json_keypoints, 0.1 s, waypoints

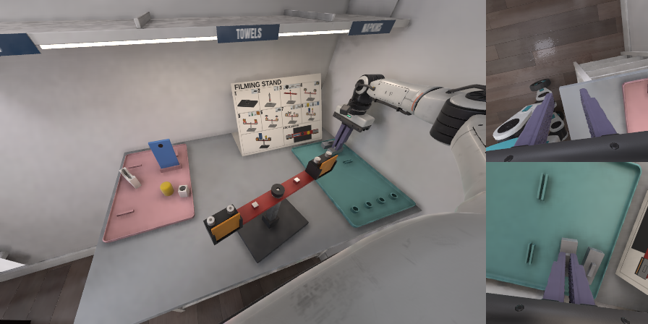R 471 -642 905, 0 0 -100, 100 -2 0, 7. L 300 340 1057, 0 0 -100, 98 -19 0, 45. Base. Head -25 45. Camera 144 -34 1360, 64 -30 -71, -42 -91 0
{"right": {"points": [470.6, -641.7, 1024.6, 457.2, -641.4, 904.6, 484.0, -642.1, 904.6]}, "left": {"points": [299.8, 340.4, 1176.7, 332.0, 334.1, 1056.7, 267.7, 346.3, 1056.6]}, "base": [0.0, 0.0, 0.000], "head": [-0.435, 0.786]}

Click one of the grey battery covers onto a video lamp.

{"right": {"points": [469.4, -640.6, 1042.1, 459.2, -640.4, 922.1, 479.3, -640.9, 922.1]}, "left": {"points": [299.6, 340.8, 1176.6, 331.8, 334.5, 1056.7, 267.5, 346.7, 1056.6]}, "head": [-0.428, 0.787]}
